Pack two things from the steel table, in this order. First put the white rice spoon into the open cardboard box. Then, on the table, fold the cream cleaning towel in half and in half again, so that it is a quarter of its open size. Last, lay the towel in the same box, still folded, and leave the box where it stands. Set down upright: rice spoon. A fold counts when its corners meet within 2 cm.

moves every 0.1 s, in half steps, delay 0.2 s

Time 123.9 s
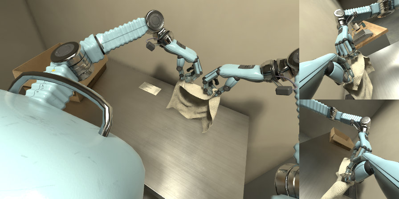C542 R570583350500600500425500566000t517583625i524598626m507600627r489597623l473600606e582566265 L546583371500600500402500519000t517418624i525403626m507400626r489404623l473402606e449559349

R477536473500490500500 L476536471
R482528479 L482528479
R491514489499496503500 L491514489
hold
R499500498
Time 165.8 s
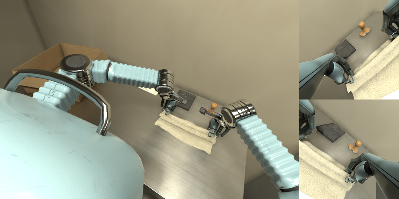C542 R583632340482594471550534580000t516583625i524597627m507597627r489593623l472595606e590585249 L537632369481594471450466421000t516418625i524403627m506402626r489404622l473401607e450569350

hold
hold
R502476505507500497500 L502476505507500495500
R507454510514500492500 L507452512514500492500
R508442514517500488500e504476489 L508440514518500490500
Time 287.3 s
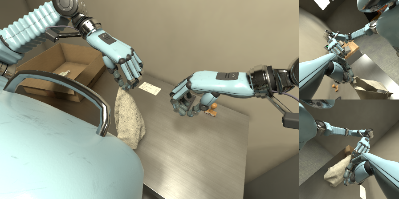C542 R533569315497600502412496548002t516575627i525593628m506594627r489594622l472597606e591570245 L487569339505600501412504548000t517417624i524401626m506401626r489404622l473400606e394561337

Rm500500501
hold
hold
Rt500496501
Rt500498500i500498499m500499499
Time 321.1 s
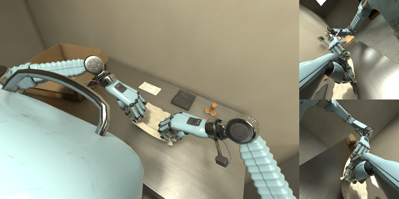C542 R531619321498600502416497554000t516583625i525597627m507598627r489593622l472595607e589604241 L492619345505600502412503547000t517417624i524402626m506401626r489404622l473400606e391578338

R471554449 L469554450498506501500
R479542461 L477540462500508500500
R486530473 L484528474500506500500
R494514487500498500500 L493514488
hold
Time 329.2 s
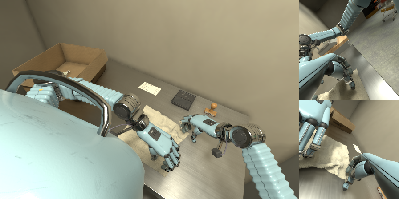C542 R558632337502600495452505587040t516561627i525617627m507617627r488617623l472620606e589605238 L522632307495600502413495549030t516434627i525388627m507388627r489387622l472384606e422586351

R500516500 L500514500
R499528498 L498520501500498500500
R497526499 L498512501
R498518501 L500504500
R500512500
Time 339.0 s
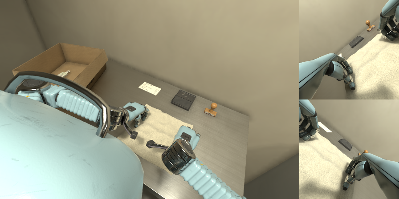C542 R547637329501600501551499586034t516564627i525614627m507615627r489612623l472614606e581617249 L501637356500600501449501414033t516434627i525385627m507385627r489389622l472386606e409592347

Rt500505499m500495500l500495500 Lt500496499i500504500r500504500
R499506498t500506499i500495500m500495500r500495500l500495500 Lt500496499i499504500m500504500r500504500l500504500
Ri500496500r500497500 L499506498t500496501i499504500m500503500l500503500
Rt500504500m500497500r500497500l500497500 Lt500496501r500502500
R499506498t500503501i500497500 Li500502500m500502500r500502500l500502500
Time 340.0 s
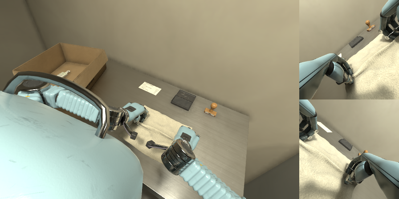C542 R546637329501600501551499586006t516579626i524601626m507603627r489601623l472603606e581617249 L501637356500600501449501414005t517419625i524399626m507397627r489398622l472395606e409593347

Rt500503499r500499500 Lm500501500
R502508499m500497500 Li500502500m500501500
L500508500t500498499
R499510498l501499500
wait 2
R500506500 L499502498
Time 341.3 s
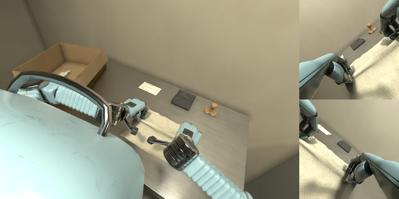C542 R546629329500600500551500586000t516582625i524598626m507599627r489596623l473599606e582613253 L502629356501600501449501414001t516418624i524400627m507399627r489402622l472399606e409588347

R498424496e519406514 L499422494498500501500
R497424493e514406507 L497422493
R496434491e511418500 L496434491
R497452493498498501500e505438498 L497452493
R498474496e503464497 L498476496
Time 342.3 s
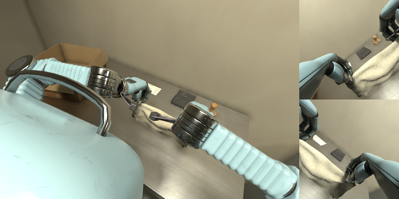C542 R545602328500600499550501586000t516582625i524598626m507599627r489596623l473599606e587581257 L501602353500600499449500414001t516418624i524400627m507399627r489402622l472399606e412573348

hold
hold
hold
hold
hold
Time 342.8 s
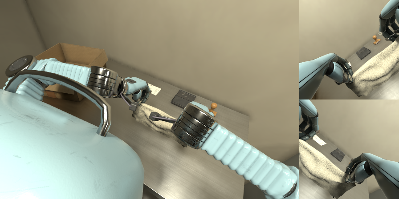C542 R545602328500600499550501586000t516582625i524598626m507599627r489596623l473599606e587581257 L501602353500600499449500414001t516418624i524400627m507399627r489402622l472399606e412573348

hold
hold
hold
hold
hold
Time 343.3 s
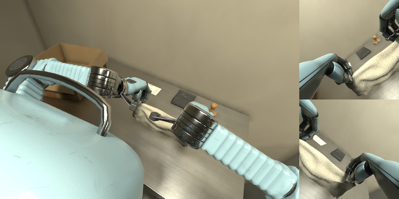C542 R545602328500600499550501586000t516582625i524598626m507599627r489596623l473599606e587581257 L501602353500600499449500414001t516418624i524400627m507399627r489402622l472399606e412573348

hold
hold
hold
hold
hold
hold
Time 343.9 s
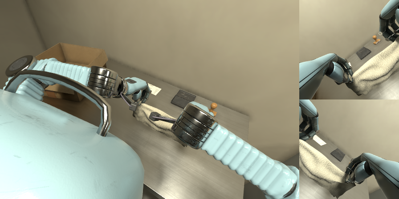C542 R545602328500600499550501586000t516582625i524598626m507599627r489596623l473599606e587581257 L501602353500600499449500414001t516418624i524400627m507399627r489402622l472399606e412573348

hold
R501504502 L503502501
R508518514e506492489 L508518514
R517536528e507496486 L517536528
R522546536 L521548537
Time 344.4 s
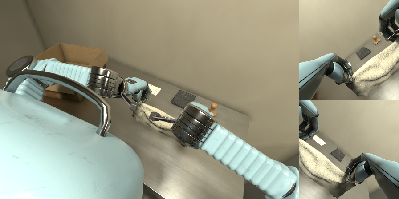C542 R546604329500600499550501586000t516582625i524598626m507599627r489596623l473599606e588580256 L502604355500600499449500414001t516418624i524400627m507399627r489402622l472399606e412574348

R526552539 L524552540
R526552539 L525552542
R525552542 L525550542
R525552542 L523552542e512526501
R525552542 L523552542
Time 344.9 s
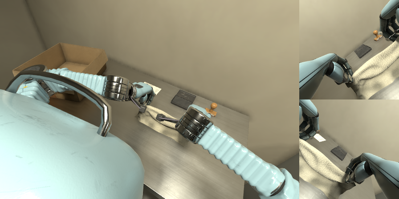C542 R552616338500600498550502586000t516582625i524598626m507599627r489596623l473599606e588585255 L508616364500600499449499414001t516418624i524400627m507399627r489402622l472399606e414581349

R525552542e492540506 L525550542
R527552543 L525550542
R526548543 L526548543
R525542542 L525542542
R522530536 L522528536
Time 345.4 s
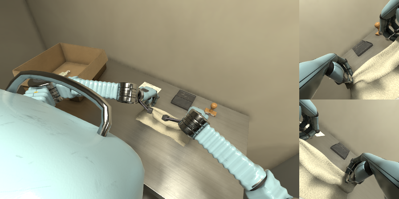C542 R559630350500600498550502586000t516582625i524598626m507599627r489596623l473599606e586594257 L514630376500600499449499414001t516418624i524400627m507399627r489402622l472399606e418589350

R517516530 L517516530
R510506518 L510504518
hold
L500498500
hold
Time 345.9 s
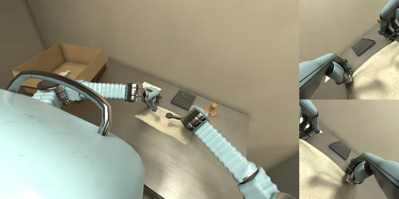C542 R563636358500600499550501586000t516582625i524598626m507599627r489596623l473599606e584598260 L519636384500600499449499414001t516418624i524400627m507399627r489402622l472399606e423593350

Lt500498500
Rt500499501i500502500m500502500r500503500l499503500 Lt500501501i500499500m500499500r500498500l500498500
Rt500493503i500507501m500506501r500509500l499509500 Lt500508503i500495501m500495501r500493500l500493500
Rt500489503i501510501m500509500r500512500l500511500 Lt500512504i500492501m500493501r500490500l500490500
Rt500491502l500509500 Lm500494500r500492500l500492500
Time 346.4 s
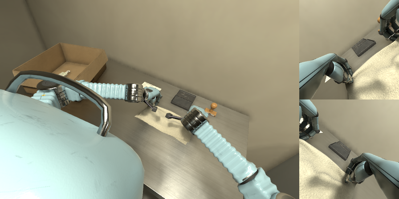C542 R563636358500600499550501586002t516581625i524599626m507600627r489598623l472601606e584598260 L519635384500600499449500414003t516418625i524399627m507399627r489401622l472398606e423593350

Ri500504500
hold
hold
hold
hold
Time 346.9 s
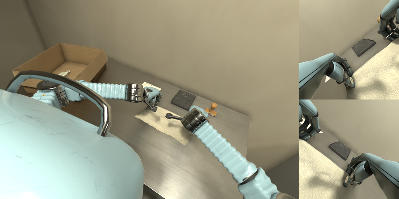C542 R563636358500600499550501586021t516571628i525608627m507608627r489609623l472611606e584598260 L519636384500600499449500414021t516430629i524392628m507392627r489391622l472389606e423593350

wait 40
R499496498t500499499i500501500m500501500r500501500l500501500 L500496500i500499500m500499500r500499500l500499500
R499476498t500498498 L500476500t500504498i500496500m500496500r500496500l500496500
R499456498t500497499 L497458499500502500500t500501499i500499500m500499500r500499500l500499500
R498458496t499495500 L493460494500514500500t500507499i500492500m500492500r500492500l500492500
R498472495500502500500 L487474490500526500500t500509500e465472496
R498486495500504500500t500498499 L483484490500532500500t500504499
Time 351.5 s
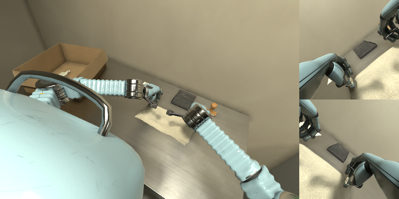C542 R563630358500600499550501586025t516568627i525609627m507609627r489609623l472612606e584596260 L519630384500600499447500415026t516432628i524390628m507389627r489389622l472386606e422591350

R498494495500504500500t501505498 L483490490498536501500t500501499
R497498493500504500500 L483496490498538501500
R499498492500504500500 L483496490498536501500
R499498492500504500500 L482496488498536501500
R497496493500504500500 L482496488500536500500
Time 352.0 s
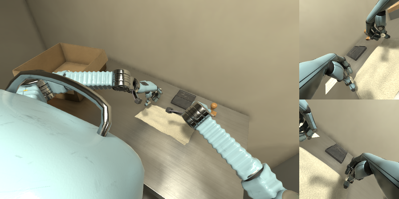C542 R563627356500600499553501585024t516568627i525609627m507609627r489609623l472612606e584594261 L514627381499600499423498437040t516439628i524383628m507383627r489382622l472379607e411585348

R497498493500504500500 L481496491500536500500
R497498493 L483496490498536501500
R497498493500504500500 L484496489498536501500
R499498492 L483496490500536500500
R497498493499504498500 L480496489500536500500
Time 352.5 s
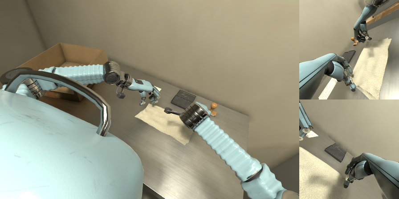C542 R562627354500600500556501583024t516569626i525609627m507609627r489609623l472612606e584594261 L510626378498600499406497467040t516439628i524383628m507382627r489382622l472379607e404582345

R499498492499504498500e501492502 L482496488498538501500
R497498493502504499500 L484498488499538503500
R497500488500506500500 L482502488499536503500
R494504481500510500500 L482506488501536502500
R492506477500516500500 L482512488501536502500
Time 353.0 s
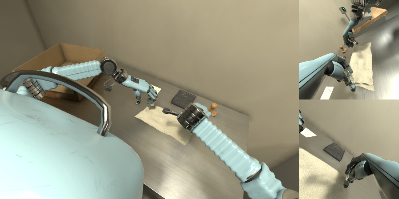C542 R561626352500600500560500580024t516569626i525609627m507609627r489609623l472612606e584593261 L505625375497600500400497501040t516439628i524383628m507382627r489382622l472379607e403584345

R491510474502518499500 L484514488499536503500
R490510472502520499500 L484516488499538503500
R487510471500520500500 L484516489501536502500
R488510473500518500500 L484514489501532502500e523504507
R492508477499514498500 L487512490501526502500
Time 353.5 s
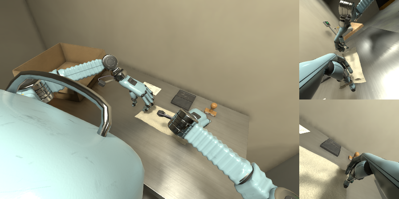C542 R559629345501600502572498570024t516569626i525609627m507609627r489609623l472612606e583596262 L500628372496600501407496536040t516439628i524383628m507382627r489382622l472379607e407589347

R495506485499510498500 L490508493501518502500
R497504493 L497504497501510502500
hold
hold
hold
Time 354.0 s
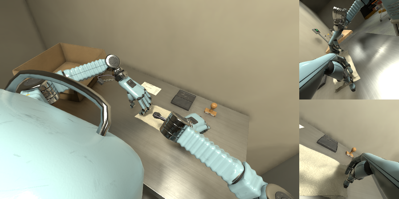C542 R558630341502600502578498563024t516569626i525609627m507609627r489609623l472612606e581598265 L497631371496600502415495552040t516439628i524383628m507382627r489382622l472379607e412591348

R495506498
R488522497
R486530497
R491528500
R497522499
R499514498
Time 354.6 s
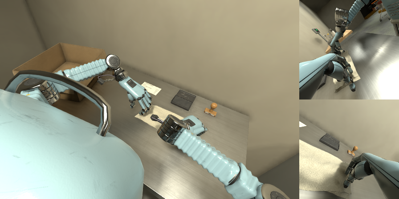C542 R555634341502600501578498563024t516569626i525609627m507609627r489610623l472612606e580601265 L497631371496600502415495552040t516439628i524383628m507382627r489382622l472379607e412591348

R499508498
hold
R500508500
L500500500
Rm499500501
hold
R499506498t500502502i500498501m500498501r500498500l500498500
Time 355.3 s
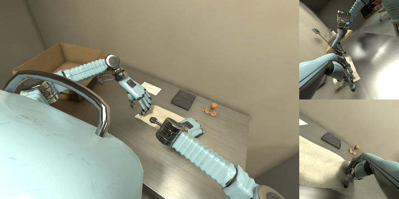C542 R555637341502600502578497563024t516569626i525609627m507609627r489610623l472612606e580602265 L497631371496600502415495552040t516439628i524383628m507382627r489382622l472379607e412591348

R498506495t500503501i500499500m501500500r500495500l500495500
R496508495t500504500i500498500m500499500r500495500l500495500
R496510495t501506499i500496499m500498499r500496500l500496500
R496508495t501506499i500496499
R498508495m500498500 L500500500
R498508496t500506497i500493500m500494500r500494500l500494500
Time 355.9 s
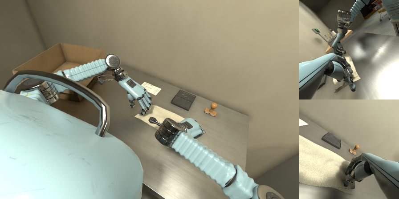C542 R554637340501600502578498563016t516574627i525606627m506608627r489604623l472607606e580603265 L497631371496600502415495552040t516439628i524383628m507382627r489382622l472379607e412591348

Rm500494500
Rt500503498
Rm500498500r500498500
Rt501501500l501499500
R499506498498500501500t500500501i500499500
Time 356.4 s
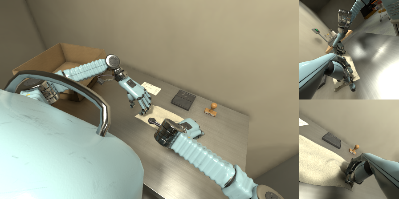C542 R554637340502600502578497563003t516581625i525600626m506600627r489597623l472600606e579603265 L497631371496600502415495552040t516439628i524383628m507382627r489382622l472379607e412591348

R498506496499500498500m500500501
R496508495502500495500t500497501i500501501m500502501r500503500l500503500
R495508493504500494500t500492501i500505501m500505500r500508500l500508500
R495508493t500491501i500506501m500505500r500509500l500509500
R496510495498500501500t500488503i500508500m500506500r500508500l500508500
R496510495t500489504i500507500
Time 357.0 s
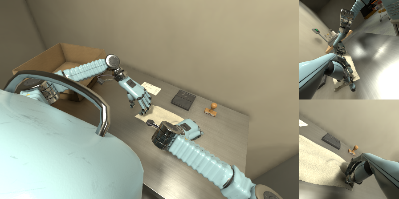C542 R553637339505600505578493562008t516579625i525603627m507604627r489603623l473606607e579603265 L497631371496600502415495552040t516439628i524383628m507382627r489382622l472379607e412591348

R495510493t500487501i500505500m500504500r500505500l500504500
R495510493t501492497i500502500r500503500
R496510495498500501500t502497497i500502500m500504500r500504500l500504500
R496508495t501498499
R496504495t501496501
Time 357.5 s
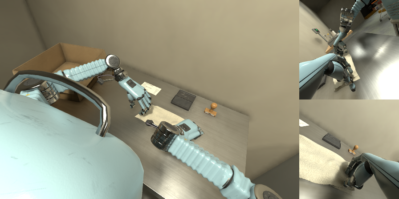C542 R552637338504600504578495562025t517569624i525611627m507610627r488611623l473613607e579603265 L497631371496600502415495552040t516439628i524383628m507382627r489382622l472379607e412591348

Rt500498500i500501500m500502500
Rt500498499
hold
R499504498
Rt499502500
Rt499501501m500500501
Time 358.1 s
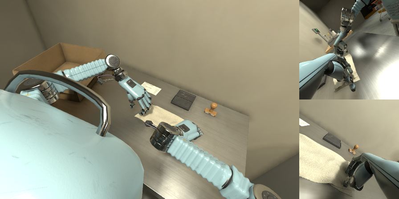C542 R552637338504600503578495562029t518567623i525613627m507613627r488613623l473616607e579604266 L497631371496600502415495552040t516439628i524383628m507382627r489382622l472379607e412591348

Rt499498501
R500504500
hold
R499504498498498501500
Rt500501500i499500501
Rt499500500
Rt500502500
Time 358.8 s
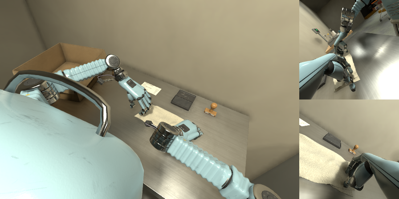C542 R552637338504600503578495563030t517567624i525613627m507613627r488613623l473616607e579604266 L497631371496600502415495552040t516439628i524383628m507382627r489382622l472379607e412591348

Rm500500501
hold
hold
Ri501500500
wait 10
Ri500500499
hold
hold
hold
Ri500500501
hold
Rm499500500
hold
Rt501500500
hold
hold
Rm501500501
hold
hold
Rt499500500m500501500
Ri499500500
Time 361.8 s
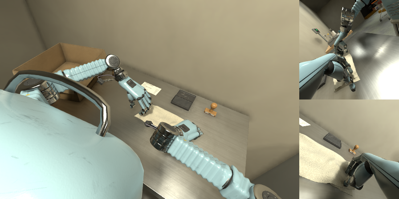C542 R551637338504600503578495563027t517569624i525613627m506613627r488613623l473616607e579604265 L497631371496600502415495552040t516439628i524383628m507382627r489382622l472379607e412591348

hold
hold
hold
hold
Ri501500500
Rm500500501
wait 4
Rm501500501
hold
hold
hold
R500504500
Rt501500500m499501501
hold
hold
R500496500500500500500t499496500i500496501m500497501r500497500l500497500
R500478500t500498500i499501501m500502501r500502500l500502500
R500460500501498502500t499497501r500502500e508468503
R498464496500486500500t498485504i500511499m500511499r500511500l500510499e518464490
R496476495501474497500t499489504l500509500e525476472
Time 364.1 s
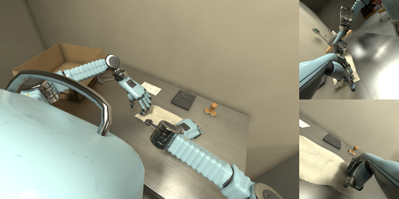C542 R551634338504600503577495563029t517567624i525612628m506613628r488613623l473616607e579603266 L497631371496600502415495552040t516439628i524383628m507382627r489382622l472379607e412591348

R496488495502468499500t500496500l500506500e527486457
R493494494502464499500t501502499i500502500e530488450
R492498492504464498500e529490446
R493498494504464498500
R494498496504464498500
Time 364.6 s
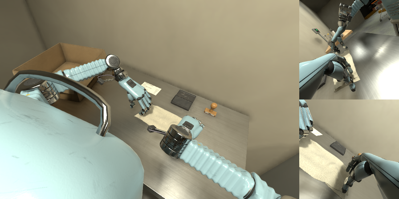C542 R550629337504600506558493581050t516556628i525622627m506623627r488623623l473625607e585596258 L497631371496600502415495552040t516439628i524383628m507382627r489382622l472379607e412591348

R495498493504464500500
R495498493504464500500
R493496494504464500500
R493496494503464501500
R496498495503464501500
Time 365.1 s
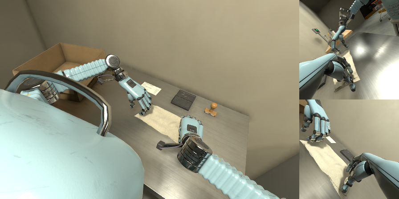C542 R548629336503599510527490596050t516556628i525622627m506623627r488623623l473625607e591593243 L497631371496600502415495552040t516439628i524383628m507382627r489382622l472379607e412591348

R496498495504464500500
R495498493504464500500
R495500493503464503500e504468465
R496500495503464503500
R497502497503464501500
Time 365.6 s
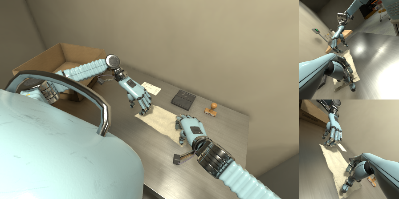C542 R546628335499599513493487599050t516556628i525622627m506623627r488623623l473625607e594588230 L497631371496600502415495552040t516439628i524383628m507382627r489382622l472379607e412591348

R497504497503464501500
R497502497503464503500
R498502496503464503500
R499502498503466501500
R497504499503466501500
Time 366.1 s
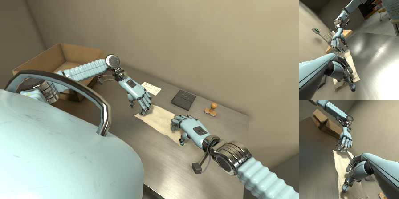C542 R545629334493599514459484590050t516556628i525622627m506623627r488623623l473625607e594579226 L497631371496600502415495552040t516439628i524383628m507382627r489382622l472379607e412591348

R495504498502464504500
R495502498502464504500
R495502498503464503500e496536526
R495504498503466501500
R497502497501474502500
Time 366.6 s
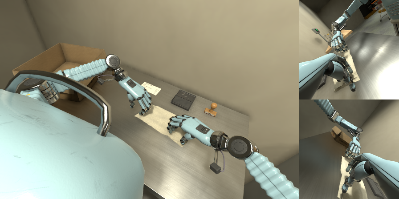C542 R543630333486598513432481571050t516556628i525622627m506623627r488623623l473625607e594586230 L497631371496600502415495552040t516439628i524383628m507382627r489382622l472379607e412591348

R499502498501482502500
hold
hold
R499500498
hold
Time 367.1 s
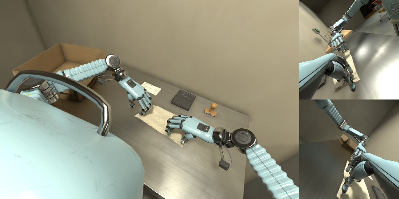C542 R543630333482598512421479557050t516556628i525622627m506623627r488623623l473625607e593592236 L497631371496600502415495552040t516439628i524383628m507382627r489382622l472379607e412591348

R499502498 L500502500
R497512499 L499514498501500502500
R495522498 L497526499
R496524500 L499528498501500502500
R497518499 L499518498
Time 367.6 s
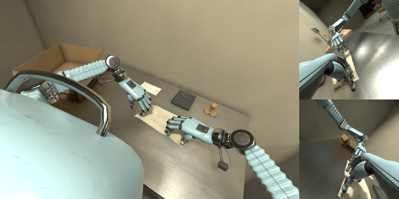C542 R542632333483598512421479558050t516556628i525622627m506623627r488623623l473625607e593592236 L497633371495600503415494552040t516439628i524383628m507382627r489382622l472379607e412591348

R499504498 L499502498
hold
R499500498 L500500500
R500504500 L500504500
R500506500 L500504500
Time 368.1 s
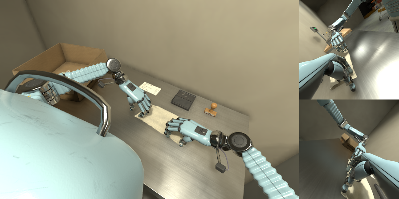C542 R542635333483598512421479558050t516556628i525622627m506623627r488623623l473625607e592594235 L497635371494600503415494552040t516439628i524383628m507382627r489382622l472379607e412593348

R497506499 L499504498
Rt500499499
R500506500 L498504501
R500506500 L496504502
L493504503i501500500
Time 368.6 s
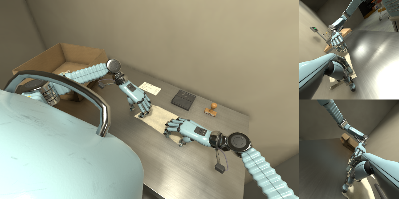C542 R542635333483598512421479558050t516556628i525622627m506623627r488623623l473625607e592594235 L497636371495600503415494552040t516439628i524383627m507382627r489382622l472379607e412593347

L492504506
Rt500497500 L492504506
L492504506
Rt500497500 L492504506
Rt500497500 L492504506
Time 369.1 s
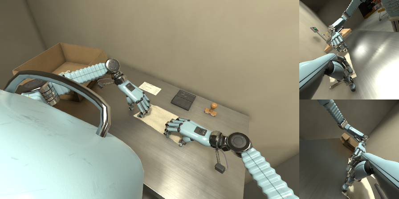C542 R542635333483598512421479558049t516557627i525622627m506623627r488623623l473625607e592594236 L496636372495600503415494552040t516439628i525383627m507382627r489382622l472379607e411593347

L491504504m500501500
hold
L496504502i499500501
hold
Rt500497500 Lm500500501
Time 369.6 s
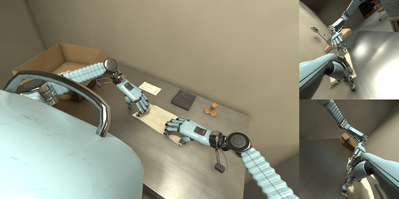C542 R542635333483598512421479558050t516556628i525622627m506623627r488623623l473625607e592594236 L494636373495600503415494552040t516439628i525382627m507383627r489382622l472379607e411593347

R500506500
Li500501500
Li500502500
L497504503
Rt501498500 L493502505
L492504506
L491504504m499500499
L491502504
L492502506
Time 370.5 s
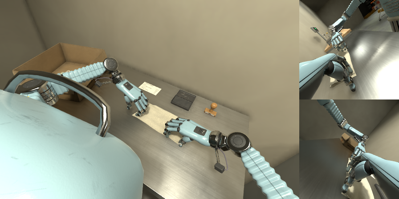C542 R542635333483598512421479558051t516555628i525622627m506623627r488623623l473625607e592594236 L493636373495600503415494552040t516439628i525383627m507382628r489382622l472379607e411593347

L493502505
Rt500499500 L493502505m501500500
hold
hold
hold
